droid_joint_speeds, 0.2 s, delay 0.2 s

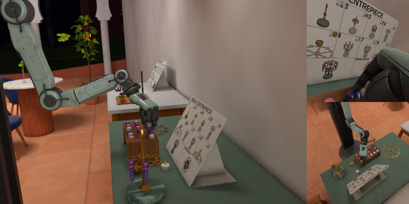R joints 5 8 102 -25 -80 39, 611 -113 161, 2 -2 -100, 69 -72 3, 8, tips 20 36 149, 21 73 151, 8 54 78, -14 50 69. Torso joints 730. Camera 400 -1418 594, 17 96 -23, 98 -19 -5

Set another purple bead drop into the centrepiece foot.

[0.09, 0.15, 0.36, 0.00, -0.49, -0.18, 1.00, 0.000, 0.000, 0.000, 0.000, 0.000, 0.000, 0.000, 0.000, 0.000, 0.000, 0.000, 0.000, 0.000]
